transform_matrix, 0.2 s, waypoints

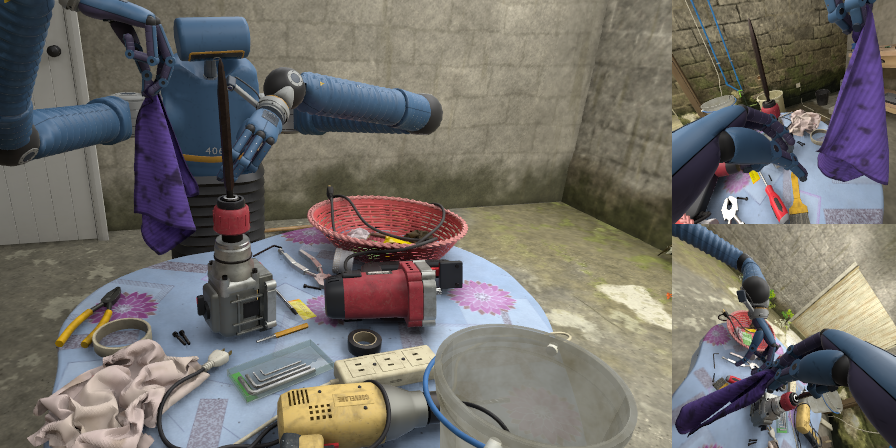R 865 -136 1094, 1 21 -98, 7 98 21, 0, tips 15 33 144, 23 46 143, 6 45 143, -9 36 58. L 854 -20 934, 17 -58 -80, -98 1 -21, 36, tips 15 -16 144, 23 -67 142, 6 -67 142, -9 -32 70. Camera 1753 -85 1203, -88 28 -38, 28 96 4
right matrix: -0.998 0.068 0.014 0.865 0.070 0.975 0.211 -0.136 0.001 0.211 -0.977 1.094; gripper: 0.000; thumb: 0.015 0.033 0.144; index: 0.023 0.046 0.143; middle: 0.006 0.045 0.143; ring: -0.009 0.036 0.058
left matrix: -0.127 -0.978 0.168 0.854 -0.816 0.007 -0.578 -0.020 0.564 -0.210 -0.798 0.934; gripper: 0.036; thumb: 0.015 -0.016 0.144; index: 0.023 -0.067 0.142; middle: 0.006 -0.067 0.142; ring: -0.009 -0.032 0.070

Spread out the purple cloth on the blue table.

right matrix: -0.998 0.056 0.010 0.865 0.057 0.977 0.203 -0.136 0.001 0.203 -0.979 1.095; thumb: 0.016 0.055 0.141; index: 0.020 0.035 0.138; middle: 0.005 0.035 0.137
left ring: -0.009 -0.031 0.070
